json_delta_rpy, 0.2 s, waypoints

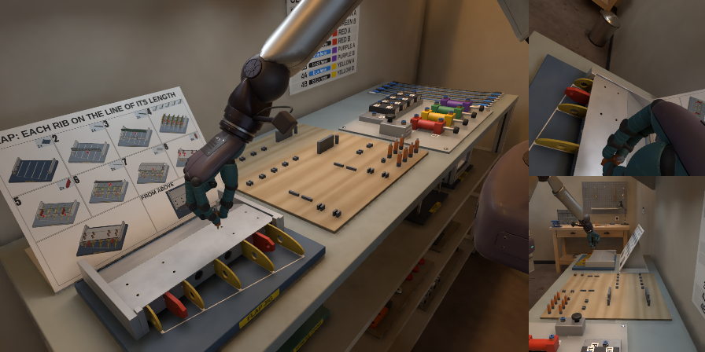R 488 303 126, 3 -1 -100, 29 96 0, 2, tips 15 37 124, 23 53 125, 7 56 125, -10 42 56, -22 42 51. Base. Camera 76 590 444, 63 -62 -46, -72 -69 -7

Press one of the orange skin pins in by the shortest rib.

{"arm": {"position": {"x": 3.0, "y": 109.5, "z": -3.1}, "rotation": {"roll": 0.1, "pitch": -0.1, "yaw": 9.5}, "grip": 0.00, "thumb": {"thumb_x": -1.0, "thumb_y": 12.0, "thumb_z": -4.0}, "index": {"index_x": 0.1, "index_y": -1.6, "index_z": -1.0}, "middle": {"middle_x": -1.0, "middle_y": -9.5, "middle_z": -5.5}, "ring": {"ring_x": -0.2, "ring_y": 0.2, "ring_z": -0.2}, "little": {"little_x": 0.4, "little_y": 0.0, "little_z": -0.1}}, "base": {"forward": 0.0, "left": 0.1, "turn_left": 0.0}}
